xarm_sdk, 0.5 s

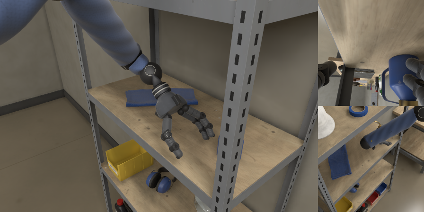R 618 -835 60, -49 -57 -66, 76 -64 0, 116, tips 0 -70 177, 15 69 178, -15 68 178. Camera -25 -826 557, 86 13 -50, 14 -99 -2
arm.set_servo_cartesian([617.7, -834.7, 60.3, -179.6, 48.8, 50.2])
arm.set_gripper_position(647)
arm.move_thumb(0.0, -69.9, 176.6)
arm.move_index(15.2, 68.6, 178.0)
arm.move_middle(-15.2, 68.4, 178.3)

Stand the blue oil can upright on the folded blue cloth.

arm.set_servo_cartesian([666.3, -862.7, 54.8, -179.4, 50.3, 57.0])
arm.set_gripper_position(530)
arm.move_thumb(0.0, -53.5, 177.5)
arm.move_index(15.2, 55.7, 178.8)
arm.move_middle(-15.2, 56.2, 179.2)
